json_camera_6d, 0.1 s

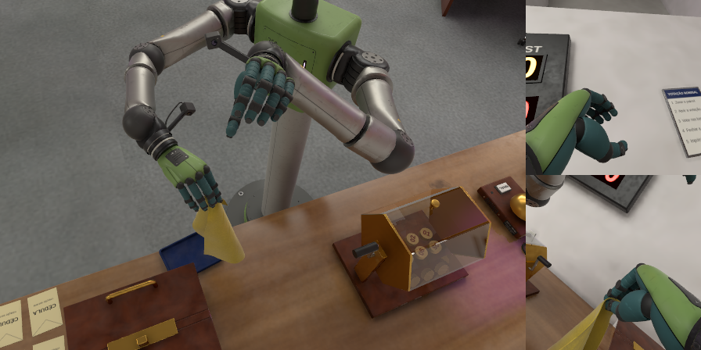R -106 51 814, 42 78 46, 57 16 -80, 0, tips 15 43 124, 22 53 126, 5 49 126, -12 48 122, -28 49 109. L -35 -77 529, -31 86 -39, -32 29 90, 44, tips 15 -17 125, 21 -76 125, 4 -76 125, -13 -77 122, -27 -79 109. Camera 1094, 6 -56 -82
{"right": {"position": [-0.106, 0.051, 0.814], "rotation": [0.703, -0.600, 0.381, 0.573, 0.162, -0.803], "gripper": 0.000, "thumb": [0.015, 0.043, 0.124], "index": [0.022, 0.053, 0.126], "middle": [0.005, 0.049, 0.126], "ring": [-0.012, 0.048, 0.122], "little": [-0.028, 0.049, 0.109]}, "left": {"position": [-0.035, -0.077, 0.529], "rotation": [-0.893, -0.408, -0.188, -0.323, 0.291, 0.900], "gripper": 0.044, "thumb": [0.015, -0.017, 0.125], "index": [0.021, -0.076, 0.125], "middle": [0.004, -0.076, 0.125], "ring": [-0.013, -0.077, 0.122], "little": [-0.027, -0.079, 0.109]}}

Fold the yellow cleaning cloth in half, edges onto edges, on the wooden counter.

{"right": {"position": [-0.107, 0.052, 0.815], "rotation": [0.752, -0.538, 0.382, 0.556, 0.203, -0.806], "gripper": 0.000, "thumb": [0.022, 0.086, 0.097], "index": [0.018, 0.024, 0.112], "middle": [0.005, 0.036, 0.118], "ring": [-0.012, 0.047, 0.122], "little": [-0.028, 0.049, 0.109]}, "left": {"position": [-0.034, -0.077, 0.529], "rotation": [-0.893, -0.408, -0.189, -0.323, 0.291, 0.900], "gripper": 0.044, "thumb": [0.015, -0.017, 0.124], "index": [0.021, -0.076, 0.125], "middle": [0.004, -0.075, 0.125], "ring": [-0.013, -0.077, 0.122], "little": [-0.027, -0.079, 0.109]}}
